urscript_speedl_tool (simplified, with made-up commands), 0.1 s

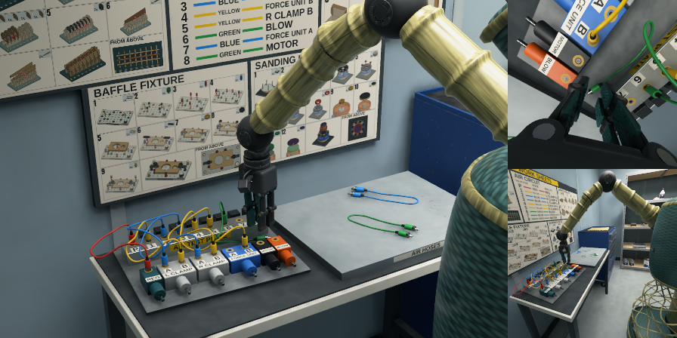R 1 848 1600, 4 100 3, -72 0 70, 23. Base. Camera 931, -1 41 91, 100 2 0

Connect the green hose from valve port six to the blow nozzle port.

speedl(in_tool([0.004, 0.006, 0.004, 0.03, -0.03, 0.67]), a=5)
rq_move(202)
set_base([0.000, 0.000, 0.00])
